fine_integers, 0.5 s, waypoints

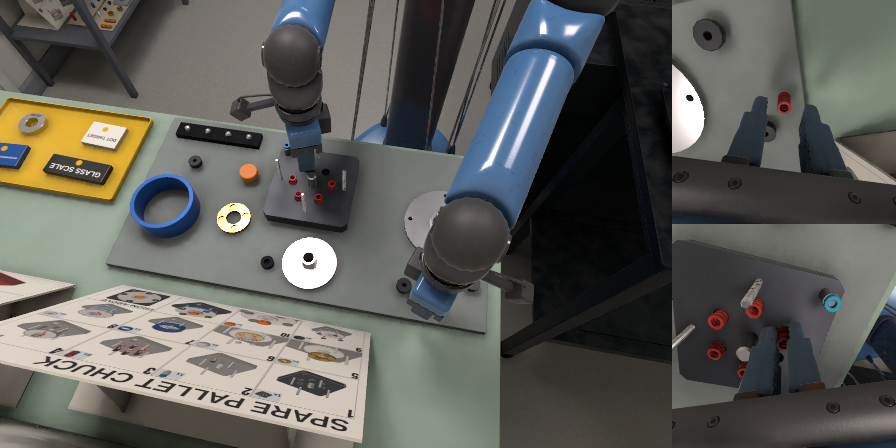R 452 -146 63, 0 0 -100, -87 -50 0, 13. L 640 112 58, 0 0 -100, 97 -26 0, 32. Base. Camera 853 40 659, -44 -14 -89, -29 96 -1
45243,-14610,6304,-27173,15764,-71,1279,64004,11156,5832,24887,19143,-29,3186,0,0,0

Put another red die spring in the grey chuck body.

45228,-14566,5595,-27116,15792,44,0,64061,11196,5883,24887,19143,-32,3186,16,3,0
